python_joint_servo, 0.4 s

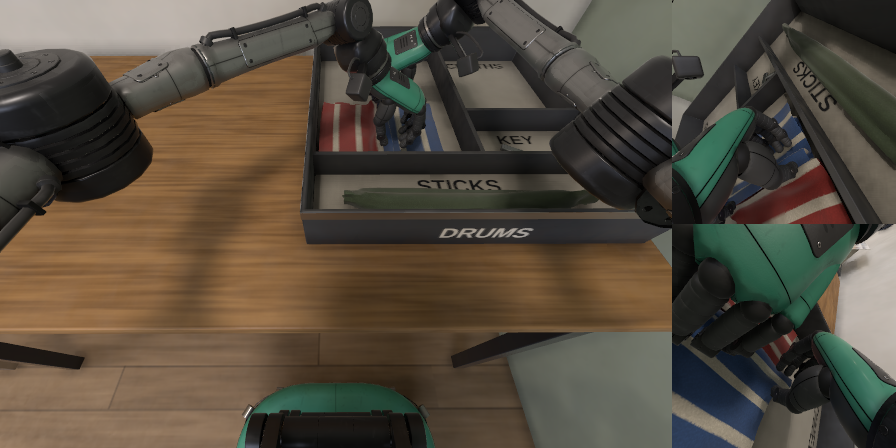R joints 95 13 -67 27 102 -70 -94, 743 -110 54, 36 0 -93, -6 100 -2, 21, tips 15 29 124, 21 65 126, 4 65 126, -12 65 122, -27 67 110. L joints 99 6 -88 56 108 -59 -48, 606 -114 45, 9 0 -100, 0 100 0, 21, tips 15 -29 124, 21 -65 125, 4 -65 125, -13 -65 122, -28 -68 110. Torso joints 162. Base. Head 0 43. Camera 180 0 390, 55 0 -83, 0 -100 0
right.servo_j([1.661, 0.220, -1.161, 0.474, 1.777, -1.219, -1.634])
right.gripper.move(0.021)
right.move_thumb(0.015, 0.029, 0.124)
right.move_index(0.021, 0.065, 0.126)
right.move_middle(0.004, 0.065, 0.126)
right.move_ring(-0.012, 0.065, 0.122)
right.move_little(-0.027, 0.067, 0.110)
left.servo_j([1.725, 0.105, -1.528, 0.978, 1.882, -1.024, -0.842])
left.gripper.move(0.021)
left.move_thumb(0.015, -0.029, 0.124)
left.move_index(0.021, -0.065, 0.125)
left.move_middle(0.004, -0.065, 0.125)
left.move_ring(-0.013, -0.065, 0.122)
left.move_little(-0.028, -0.068, 0.110)
torso.move(0.162)
base.move(0.000, 0.000, 0.000)
head.move(-0.001, 0.749)

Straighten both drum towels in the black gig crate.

right.servo_j([1.647, 0.225, -1.156, 0.470, 1.775, -1.214, -1.650])
right.move_thumb(0.015, 0.029, 0.125)
left.servo_j([1.711, 0.087, -1.529, 0.955, 1.876, -1.017, -0.853])
left.move_thumb(0.015, -0.028, 0.125)
